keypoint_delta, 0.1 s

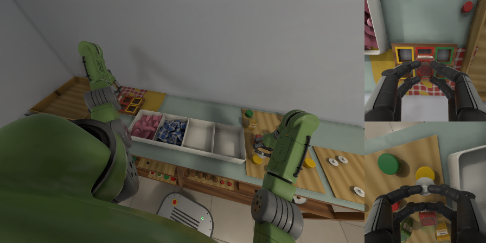R 412 594 256, 0 100 0, -90 0 43, 8, tips 18 -12 130, 18 12 131, -18 6 128, -18 -6 128. L -434 511 613, -1 100 1, -97 -1 23, 18, tips 19 17 146, 18 -17 145, -18 -17 145, -18 17 145. Base. Head 26 53. Camera 669, 0 80 60, 100 0 0

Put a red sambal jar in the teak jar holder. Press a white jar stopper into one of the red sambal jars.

R500500500492500504507500497t500508495i500488493m500495497r500506497 L501522500515499498486499504t499490496i501516493m501515494r501486495
